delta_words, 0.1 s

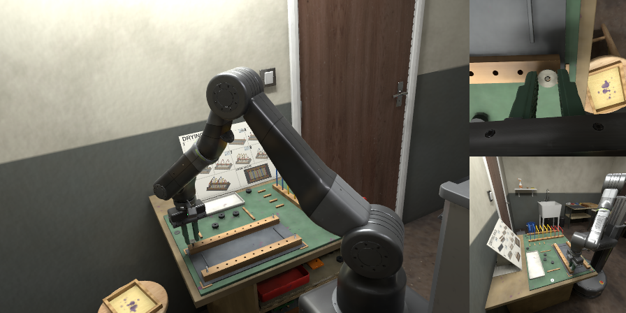R -204 624 881, 0 100 0, -89 0 -46, 21. Base. Camera 690, -4 37 93, 99 10 0

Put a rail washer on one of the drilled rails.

R down 5 away 1 close 9 B500500500
